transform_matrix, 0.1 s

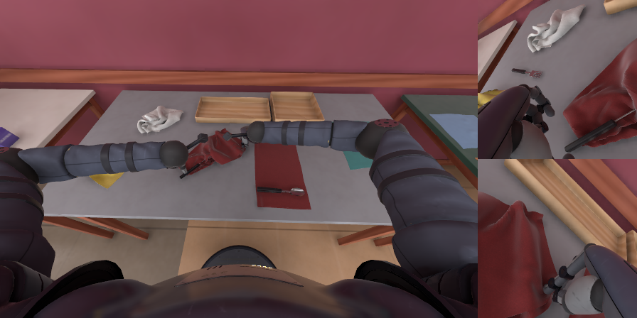R 608 -29 18, 3 2 -100, 99 15 3, 0, tips 11 46 123, 24 46 124, 6 65 124, -10 43 56, -22 42 51. L 463 231 57, 0 0 -100, -73 -68 0, 36, tips 15 -9 118, 16 -77 109, 6 -43 75, -10 -40 66, -22 -39 60. Base. Head 0 54. Camera 123 0 585, 58 0 -81, 0 -100 0
right matrix: -0.153 0.988 0.031 0.608 0.988 0.152 0.017 -0.029 0.012 0.033 -0.999 0.018; gripper: 0.000; thumb: 0.011 0.046 0.123; index: 0.024 0.046 0.124; middle: 0.006 0.065 0.124; ring: -0.010 0.043 0.056; little: -0.022 0.042 0.051
left matrix: 0.685 -0.729 0.000 0.463 -0.729 -0.685 0.004 0.231 -0.003 -0.003 -1.000 0.057; gripper: 0.036; thumb: 0.015 -0.009 0.118; index: 0.016 -0.077 0.109; middle: 0.006 -0.043 0.075; ring: -0.010 -0.040 0.066; little: -0.022 -0.039 0.060
base: 0.000 0.000 0.000
head: -0.001 0.950

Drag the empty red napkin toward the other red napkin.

right thumb: 0.016 0.053 0.121; index: 0.022 0.043 0.123; middle: 0.007 0.064 0.123
left matrix: 0.700 -0.714 0.001 0.457 -0.714 -0.700 0.004 0.234 -0.002 -0.003 -1.000 0.045; gripper: 0.023; thumb: 0.017 -0.020 0.107; index: 0.017 -0.070 0.108; little: -0.021 -0.039 0.060
